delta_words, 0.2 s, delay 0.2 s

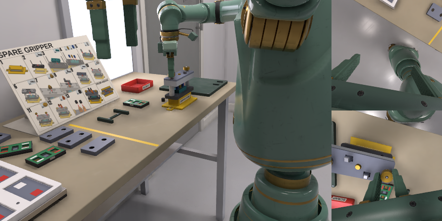R 9 273 1113, 0 100 0, -6 0 -100, 24. L -83 78 532, 0 100 0, 26 0 97, 110. Base. Camera 400, -1 35 94, 100 4 0

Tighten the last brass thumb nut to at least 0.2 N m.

R right 1 away 1 cw 54 close 8 L right 0 B500500500
